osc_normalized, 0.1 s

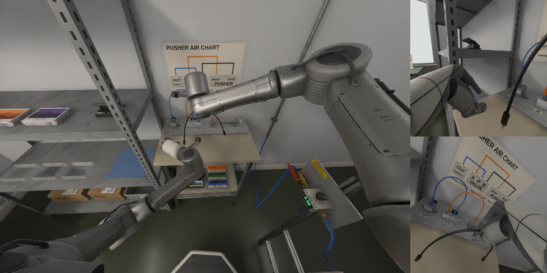R 708 59 288, 14 -1 -99, 98 -11 14, 0, tips 17 44 135, 18 55 135, 7 48 67, -11 46 60. L 639 209 121, 70 19 -69, -13 -92 -38, 13, tips 15 -30 134, 17 -71 136, 7 -47 80, -11 -43 71. Base. Head 3 44. Camera 139 5 670, 71 4 -70, 5 -100 0

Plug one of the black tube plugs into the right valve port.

[0.003, 0.008, 0.001, 0.000, 0.000, 0.000, 1.00, 0.000, 0.000, 0.000, 0.000, 0.000, 0.000, 0.000, 0.000, 0.000, 0.000, 0.000, 0.000, 0.013, -0.013, -0.005, -0.041, -0.047, 0.035, 0.76, 0.000, 0.000, 0.000, 0.000, 0.000, 0.000, 0.000, 0.000, 0.000, 0.000, 0.000, 0.000, 0.000, 0.000, 0.000, 0.000, 0.000]
